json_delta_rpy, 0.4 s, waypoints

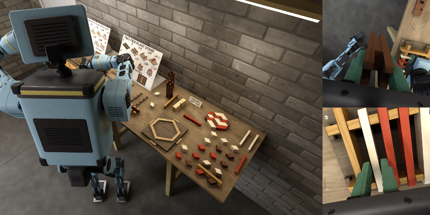R 469 44 48, 11 -9 -99, -64 -77 0, 17. L 382 251 303, 0 0 -100, 76 -65 0, 36. Base. Camera -680 -474 1076, 67 1 -74, 2 -100 0

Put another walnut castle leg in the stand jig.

{"right": {"position": {"x": -8.2, "y": -51.0, "z": 54.3}, "rotation": {"roll": 0.0, "pitch": -0.1, "yaw": 0.0}}, "left": {"position": {"x": 0.1, "y": 0.0, "z": 0.2}, "grip": 0.23}}
